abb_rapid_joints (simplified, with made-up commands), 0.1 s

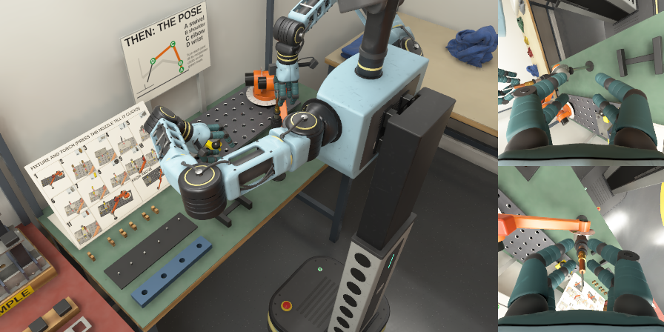R joints 124 17 -99 118 -59 78 132, 300 11 1196, 0 0 -100, -80 61 0, 18, tips 19 -17 131, 19 17 131, -19 17 131, -19 -16 131. L joints 92 86 -99 112 135 -84 -91, 334 250 1130, -31 -67 -67, 23 63 -74, 38, tips 18 27 131, 19 -27 131, -19 -27 131, -19 27 131. Torso joints 830. Base. Camera -360 886 1987, 48 -52 -70, -74 -68 -1
T_ROB_R: MoveAbsJ [124.5,17.4,-98.8,117.7,-59.4,77.8,131.5], v10, fine, tool0;
T_ROB_R: g_MoveTo 17.5;
T_ROB_R: Set_thumb [18.7,-17.1,131.0];
T_ROB_R: Set_index [18.6,16.6,130.8];
T_ROB_R: Set_middle [-18.6,16.9,131.2];
T_ROB_R: Set_ring [-18.6,-16.0,130.9];
T_ROB_L: MoveAbsJ [91.9,85.8,-99.1,112.4,135.5,-84.1,-90.7], v10, fine, tool0;
T_ROB_L: g_MoveTo 38.4;
T_ROB_L: Set_thumb [18.5,27.4,130.6];
T_ROB_L: Set_index [18.6,-27.2,130.7];
T_ROB_L: Set_middle [-18.6,-27.1,131.1];
T_ROB_L: Set_ring [-18.6,26.7,131.2];
Set_torso [830.1];
Set_base [0.0,0.0,0.0];

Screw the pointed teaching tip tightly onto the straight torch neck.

T_ROB_R: MoveAbsJ [121.6,18.3,-97.0,117.3,-61.6,80.1,111.3], v150, fine, tool0;
T_ROB_R: g_MoveTo 18.3;
T_ROB_R: Set_thumb [18.7,-17.5,130.7];
T_ROB_R: Set_index [18.6,17.3,130.8];
T_ROB_R: Set_middle [-18.6,18.2,131.5];
T_ROB_R: Set_ring [-18.6,-16.7,131.1];
T_ROB_L: g_MoveTo 38.5;
T_ROB_L: Set_thumb [18.4,27.3,130.6];
T_ROB_L: Set_index [18.6,-27.5,130.7];
T_ROB_L: Set_middle [-18.6,-27.0,131.1];
T_ROB_L: Set_ring [-18.6,26.2,131.2];
